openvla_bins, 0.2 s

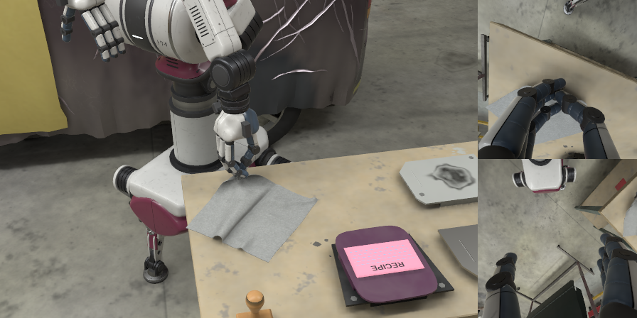R -326 -254 1235, 2 81 58, 81 32 -48, 126, tips 0 -75 145, 23 74 147, 0 74 147, -23 74 147. L 2 18 1267, 6 85 52, 89 -28 35, 0, tips 0 5 145, 23 3 145, 0 -11 149, -23 1 145. Camera 800, -2 -81 -58

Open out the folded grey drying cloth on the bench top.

128 128 128 128 128 128 255 128 128 128 128 128 128 128 128 128 128 128 128 127 131 140 128 146 140 0 128 128 128 128 128 128 128 128 128 128 128 128
